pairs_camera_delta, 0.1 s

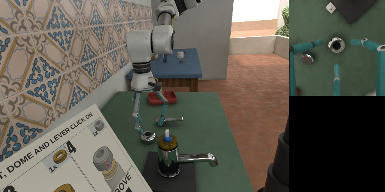R 9 106 672, 8 92 38, -99 10 -3, 81, tips 0 -47 199, 41 23 199, -41 24 199. Base. Camera 426, -8 -92 -39

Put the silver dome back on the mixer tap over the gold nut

position x=+4 y=+31 z=+12 rotation rx=+0.0 ry=+0.0 rz=-0.1 grip=+1 thumb thumb_x=+0 thumb_y=+0 thumb_z=+0 index index_x=+0 index_y=+0 index_z=+0 middle middle_x=+0 middle_y=+0 middle_z=+0 | base forward=+0 left=+0 turn_left=+0.0
